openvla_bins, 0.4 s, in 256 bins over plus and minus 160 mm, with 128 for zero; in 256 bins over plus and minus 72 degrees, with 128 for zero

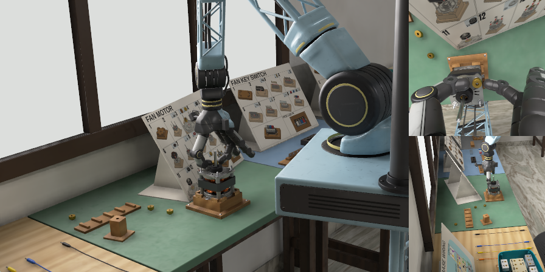R 33 87 1827, 5 96 28, 77 -22 60, 26, tips 0 -26 158, 30 116 165, 0 24 160, -30 123 159. Base. Camera 1524, -6 -96 -29

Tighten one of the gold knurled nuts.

128 128 128 128 128 128 35 128 130 128 128 131 126 128 125 127 128 127 128 128 128 128
